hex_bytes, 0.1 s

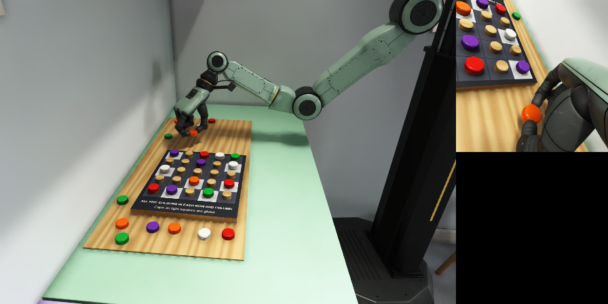R -121 476 989, 0 100 0, -78 0 -62, 13, tips 22 33 129, 24 78 131, 8 53 81, -13 50 71. Base. Camera 527, 0 48 88, 100 -1 0

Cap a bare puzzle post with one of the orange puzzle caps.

8CD8B57E7800800800EB4800800800800800800800800800800800800800800800
